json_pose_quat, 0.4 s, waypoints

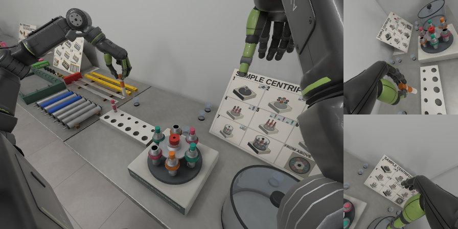R 520 -210 422, 0 0 -100, 100 0 0, 96, tips 15 -12 123, 21 106 124, 4 106 125, -13 107 122, -28 104 102. L 474 262 267, 0 0 -100, -60 80 0, 10, tips 15 -32 124, 24 -56 125, 6 -58 125, -10 -42 56, -22 -42 51. Base. Camera 164 -307 550, 57 54 -62, 67 -74 -3
{"right": {"position": [0.520, -0.210, 0.422], "rotation": [0.000, -0.707, -0.707, 0.001], "gripper": 0.096, "thumb": [0.015, -0.012, 0.123], "index": [0.021, 0.106, 0.124], "middle": [0.004, 0.106, 0.125], "ring": [-0.013, 0.107, 0.122], "little": [-0.028, 0.104, 0.102]}, "left": {"position": [0.474, 0.262, 0.267], "rotation": [0.001, 0.318, -0.948, 0.000], "gripper": 0.010, "thumb": [0.015, -0.032, 0.124], "index": [0.024, -0.056, 0.125], "middle": [0.006, -0.058, 0.125], "ring": [-0.010, -0.042, 0.056], "little": [-0.022, -0.042, 0.051]}, "base": [0.000, 0.000, 0.000]}

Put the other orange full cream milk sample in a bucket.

{"right": {"position": [0.520, -0.211, 0.422]}, "left": {"position": [0.476, 0.103, 0.267], "rotation": [0.000, 0.318, -0.948, 0.003], "gripper": 0.000, "thumb": [0.016, -0.042, 0.122], "index": [0.023, -0.052, 0.124], "middle": [0.006, -0.053, 0.123], "little": [-0.021, -0.042, 0.051]}}
